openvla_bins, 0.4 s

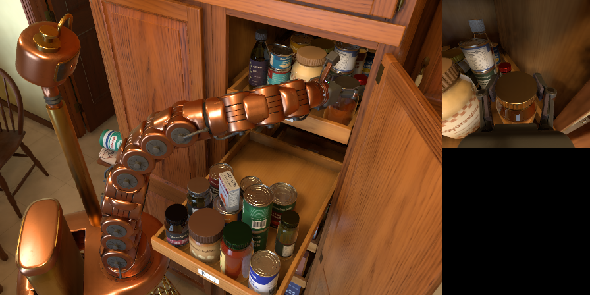R 346 -171 1004, 80 -25 55, 59 53 -61, 65. Camera 2085, 0 -75 -66

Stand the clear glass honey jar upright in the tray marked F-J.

112 110 117 141 128 122 139
